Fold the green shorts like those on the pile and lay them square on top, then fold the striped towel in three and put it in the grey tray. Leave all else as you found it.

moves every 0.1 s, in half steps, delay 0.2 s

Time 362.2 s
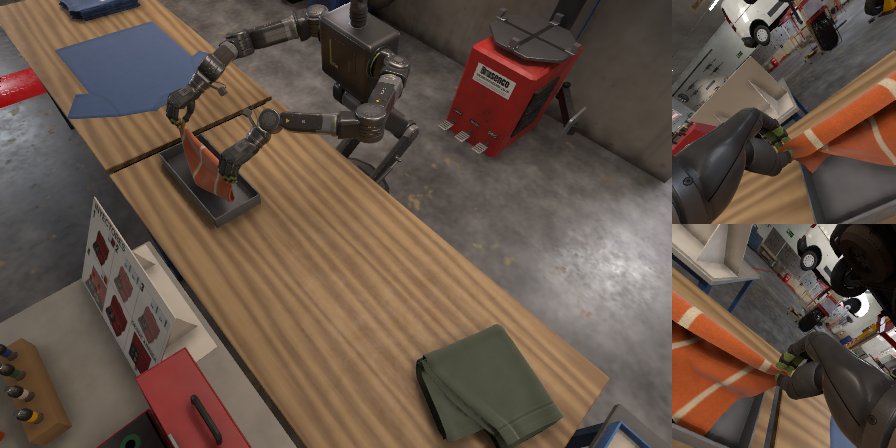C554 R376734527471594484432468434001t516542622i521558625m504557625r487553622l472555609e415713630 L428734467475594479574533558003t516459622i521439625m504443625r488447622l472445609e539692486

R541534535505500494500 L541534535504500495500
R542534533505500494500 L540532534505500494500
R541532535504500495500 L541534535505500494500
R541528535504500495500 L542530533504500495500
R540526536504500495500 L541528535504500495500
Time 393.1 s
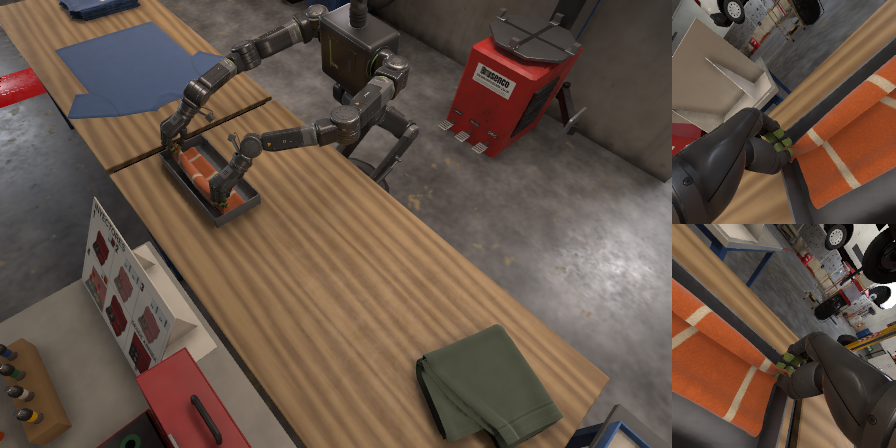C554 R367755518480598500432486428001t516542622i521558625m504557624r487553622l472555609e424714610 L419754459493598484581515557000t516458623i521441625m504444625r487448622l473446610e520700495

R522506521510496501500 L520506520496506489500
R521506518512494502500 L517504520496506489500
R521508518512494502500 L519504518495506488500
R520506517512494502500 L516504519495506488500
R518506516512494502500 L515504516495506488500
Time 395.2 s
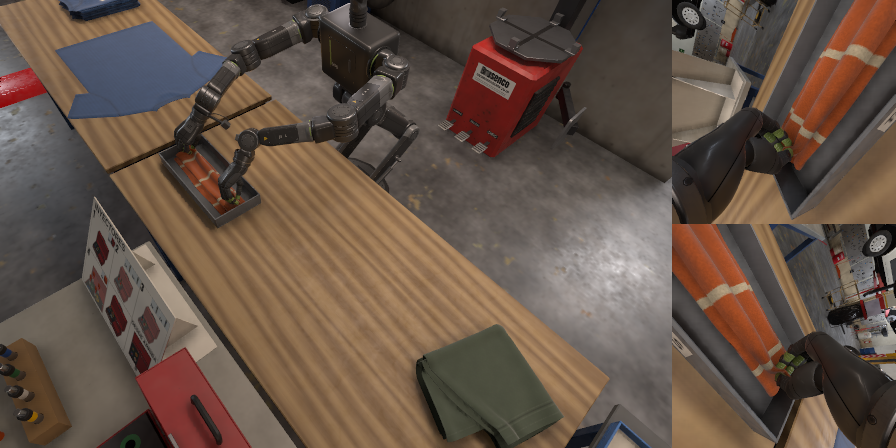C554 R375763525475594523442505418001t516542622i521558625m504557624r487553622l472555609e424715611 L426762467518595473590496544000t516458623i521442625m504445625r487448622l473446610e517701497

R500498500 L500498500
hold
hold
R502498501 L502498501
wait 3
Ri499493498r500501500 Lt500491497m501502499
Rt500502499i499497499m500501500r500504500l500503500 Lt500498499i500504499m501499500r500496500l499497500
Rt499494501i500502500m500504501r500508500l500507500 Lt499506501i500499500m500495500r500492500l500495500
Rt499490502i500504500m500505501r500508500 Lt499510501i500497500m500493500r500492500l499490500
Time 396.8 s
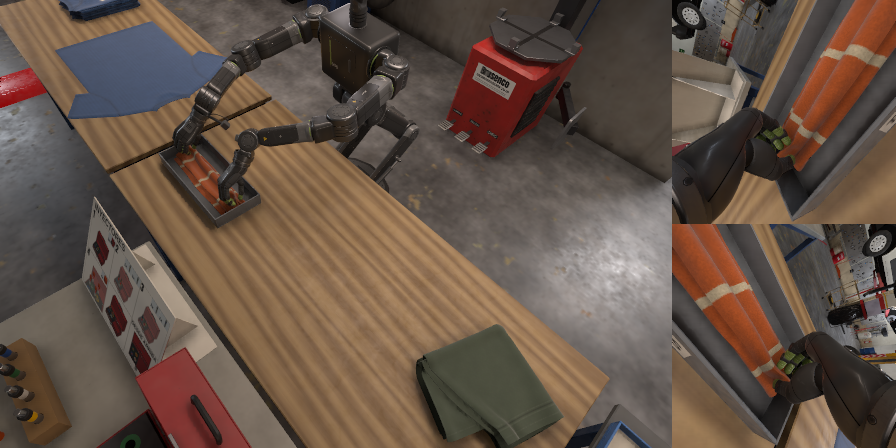C554 R375763525475594523442505418017t515531624i521562625m504563626r487563622l472565609e424715610 L425762466518595473590496544017t515469624i521438625m504438625r487438622l472435610e516701498

R500498500t500492500i500507500m500508500r500507500l501508500 Lt500507500i500493500m500493500r500492500l500492500
Rt500493500i500507500r500507500 L500496500
hold
L502498501
hold
Rt500496500i500504500m500503500r500504500l500504500 Lt500503500i500496500m500496500r500497500l500497500
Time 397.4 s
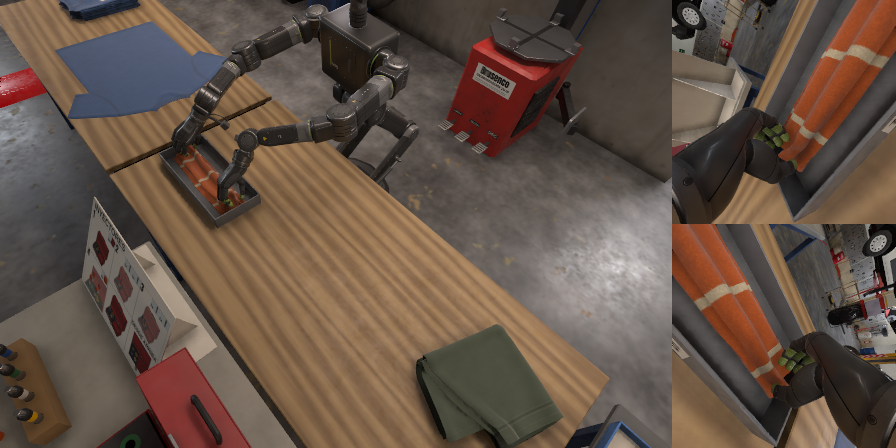C554 R375763524475594523442505418031t515524624i521570625m504570625r487571622l473572609e424715610 L425762466518595473590496544031t515476624i521431625m504431625r487430622l472427609e516701498

R500496503t500492500i500508500m500507500r500508500l500508500 Lt500508500i500492500m500492500r500492500l500492500
L503496500
hold
R502498501 L502496501
hold
hold
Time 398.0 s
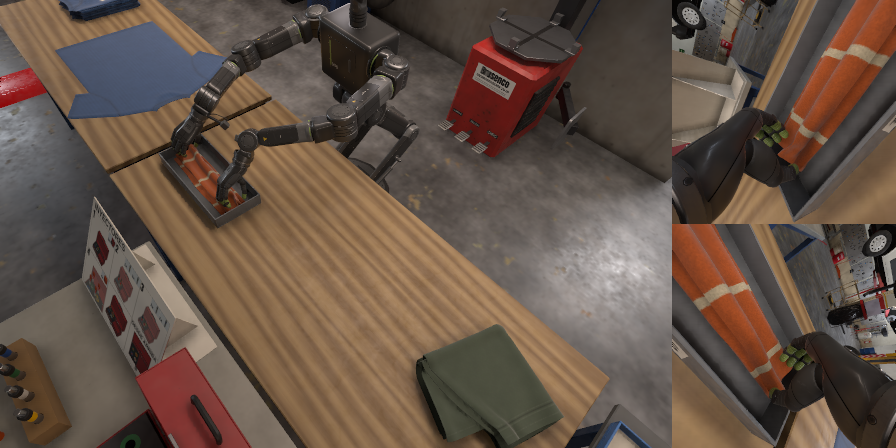C554 R375763524475594523442505418046t515516624i521578625m503577626r487578622l473580609e424715610 L425762466518595473590496544046t514484624i521423625m504423625r487422622l472420610e516701498

hold
R502494501t500497500i500502500m501503500r500502500l500503500 L502496501t501503500i500497500m500497500r500497500l500498500
R502488501 L502490504
R503480503498500499500t500496500i500503500m500504500r500503500l500503500 L502482504502500501500t500503500i500497500m500497500r500497500l500497500
R502472504497504497500i500503500r500503500l500502500 L503470503505496504500t500502500i500498500m500498500r500498500
R502466507493506496500t500497500i500504500m500503500r500504500l500503500 L506462502505494507500t500504500i500496500m500497500r500497500l500496500e508480494
R505460507491508495500 L507458504505494510500t500503500i500497500m500497500
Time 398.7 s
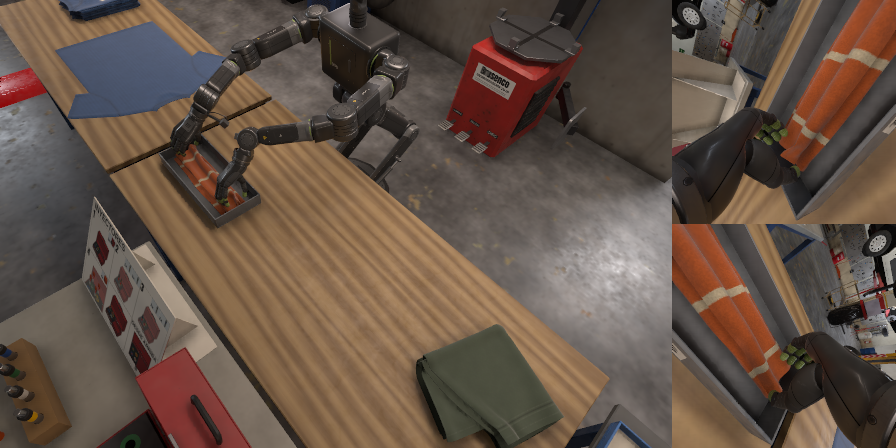C554 R375760525476594523442505419054t515513624i521581625m504581626r487581622l473584609e424714610 L425759466517595475589496545053t515487624i521420625m504419625r487419622l472416610e517699497

R505458510491508495500t500496500i500503500m500503500r500503500l500503500 L509458502508492509500t500504500i500497500m500496500r500497500l500497500
R505456510490508494500i500502500m500503500r500502500 L510456503508492509500i500498500r500497500
R504454511490508494500t501496500i500503500m500503500r500503500l500503500e489482517 L510454506508492509500t500504500i500496500m500496500r500496500l501497499
R505454512491506495500t501496500i500504500m500504500r500504500 L513456506506492508500t500504500i500495500m500496500r500495500l501498500
R508454512493506496500l500502499 L513454506506494508500t500504500m500496500l500496499
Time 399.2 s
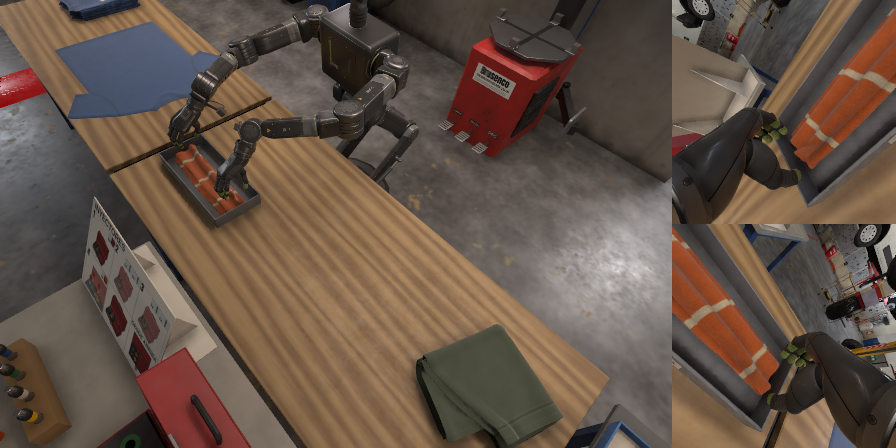C554 R376749526482597516436500423062t515508624i521585625m504585626r487586622l472588609e421711615 L427749467511598481586500551062t515492625i521415625m504415625r487414622l472412609e522694494

R510456516493506496500t500495500i500506500m500506500r500506500l500504498 L518454507506496508500t500505500i500495500m500495500r500495500l500495499
R513456519493504496500t500497500i500503500m500503500r500503500l500503499 L521456510506496508500
R515456523494504498500t500493500i500506500m500507500r500506500l500506498 L523454509506494508500t500506500i500494500m500494500r500494500l500495498
R516456524494504498500t500497500i500502500m500503500r500502500l500503499 L525454511506494508500t500504500i500496500m500496500r500496500l500496498e530478489
R515458526493506496500t500493500i500507500m500507500r500507500l500505498 L527458512505496507500t500507500i500494500m500494500r500494500l499494497
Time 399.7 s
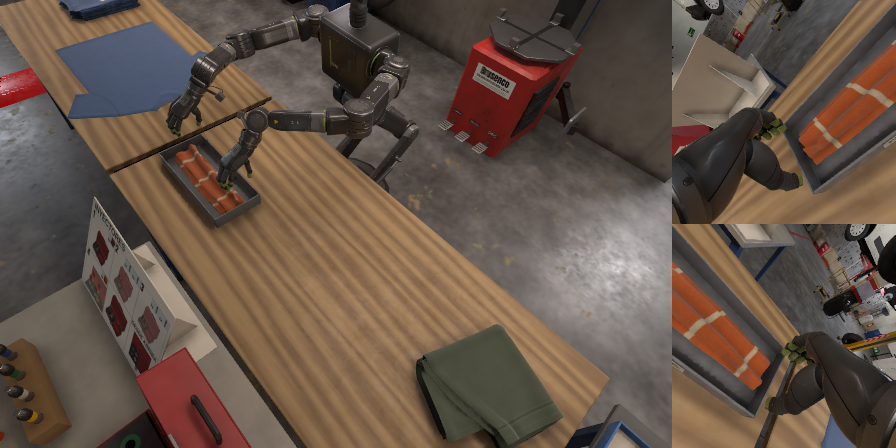C554 R378738530485598510433497426074t515502624i521592625m504591626r487592622l472594608e418708620 L431737469504599487583504555076t515498625i521408626m504408625r487407622l473407608e529690490

R515460529493506496500t500497500i500503500m500503500r500503500l500502499 L529460512505496507500t500504500
R517462530494504495500t500493500i500506500m500507500r500507500l500505497 L532464512505494507500t500506500i500494500m500494500r500494500l500496498
R517464530495504496500t500497500i500503500m500503500r500503500l500503499 L531464513506494508500l500497499
R517466530494504498500t500494499i500504500m500506499r500507500l500506497 L531466516505496507500t500505499i500495499m500494500r501494500l500496498
R517470530494504498500i500503500m500503500r500504500l500502499 L532470514506496505500
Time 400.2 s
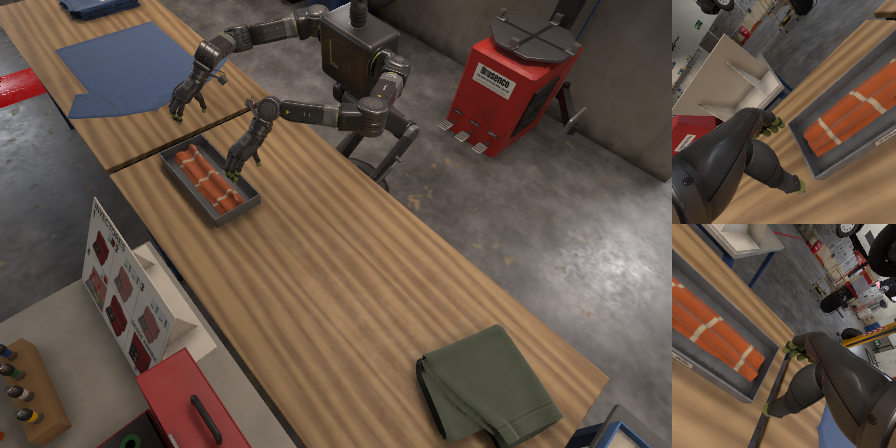C554 R382728536488599504430495429092t515494624i521600625m504600626r487600622l472599605e415706628 L438728472498600492580507559093t515507624i521398626m504400625r487399622l472400604e538686487

R517470530495504496500t500495499i500505499m500506500r500506499l500504498 L531470513505496504500t500504499i500496499m500495500r500495500l500497498
R513476524497504497500 L525476511505498504500
R507486514498502499500 L515486507
Rt500499500
L500498503500500500500
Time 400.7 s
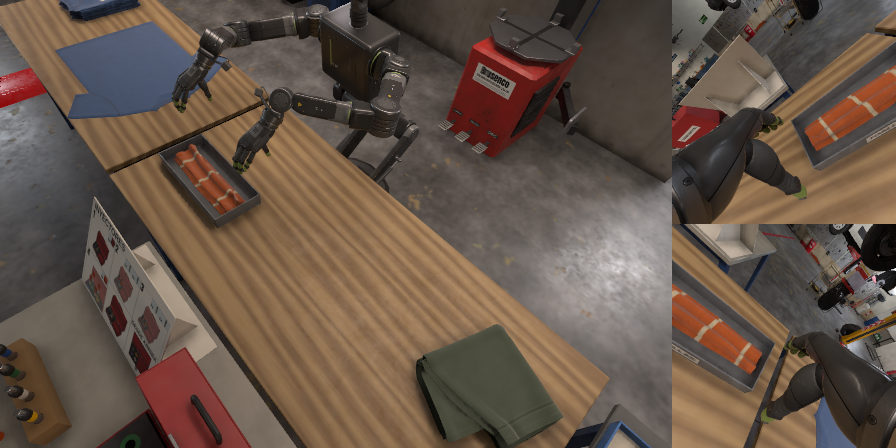C554 R386723542490599501427493432096t515488623i521605624m504606626r487607621l472605602e414705633 L445722474494600496579507561096t515512623i521395624m504394625r487393622l472399604e546684485

R502498501
hold
R503498497498500499500t500505502i500496501m500496500r500495500l500497502 L497500503t500496501i500504501m500505500r500505500l499500500
R504504485497498497500i500498501m500499500l500496502e502498488 L484506507502502501500t500495502i500503501m500502501
R508512472497496495500t500502501i500498501r500498500l500499500e504500480 L468514513503502503500t500498501i500501500m500501500r500501500l500502501
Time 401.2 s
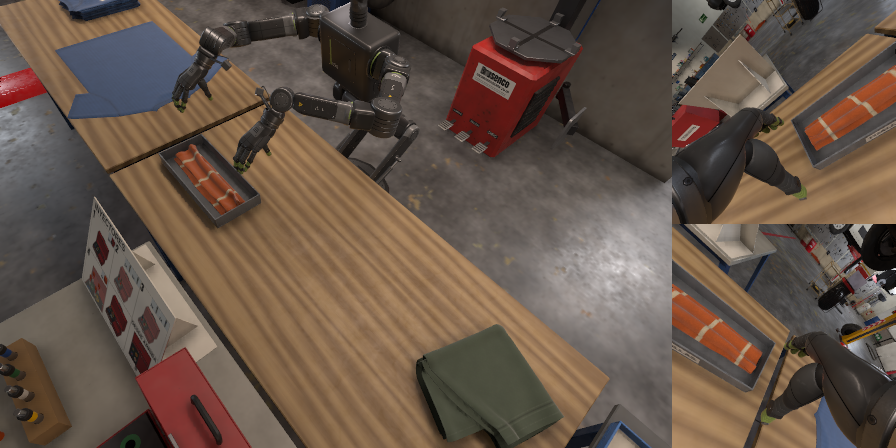C554 R386723542490600501427493432096t515488623i521604625m504606626r487606621l472604602e414705633 L445722474494600496578507562096t515511623i521396625m504394625r487394622l472399604e545684485

R508518465497496495500t500505500i500494500m500496500r500495500l500498501 L463518516506504502500t500495500i500501499m500505500r500503500l500503502e467504508
R510520464495498493500t500510500i500489500m500491500r500490500l500496502 L461518515506504502500t500492500i500505499m500510499r500508500l500505502
R510520464495498493500t500512501i500489500m500489500r500487500l500494504 L463516513505504504500t500488500i500506499m500512500r500511500l500504502
R508522465495496493500i500490500m500489500r500487500 L461522515506504505500m500512500r500511500l500507503
R506524465492496494500t500504499i500489500m500489500r500488500l500494503 L463524513507504504500t500494499i500507499m500512500r500511500l500510502
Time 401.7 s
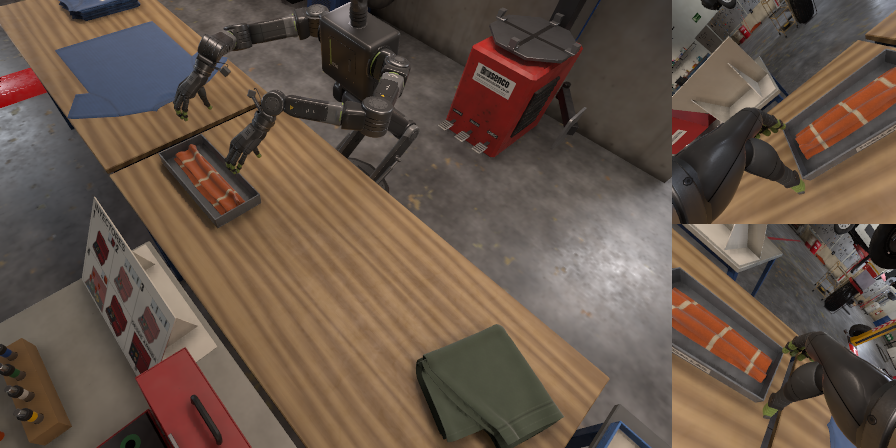C554 R388727533496600497429495430080t515500625i521593625m504597626r487594621l472598605e415707627 L435727478492600500580506559079t515500626i521406626m504405625r487404622l472405607e538686487

R506528468492496494500t500501498i500489500m500488500r500493500l501491503 L463526510506504502500t500491500i500511500m500512500r500511500l500510502
R507530470494496492500t500506499i500489500m500488500r500491500l500488502 L465528510506504502500t500488500i500512500m500512500r500511500l500511500
R506530471494496492500t500509500i500488500m500488500r500488500l500489501 L468530510506504505500t500489500i500512500m500512500r500512500l500511500
R504530474494496492500t500510500i500488500m500488500r500488500l500489500 L474532509506504505500t500490500i500512500m500512500r500512500l500510500
R501532477494496492500t500510500i500487500m500487500r500488500l500489500 L476532506507504504500t500491500i500512500m500512500r500512500l500511500
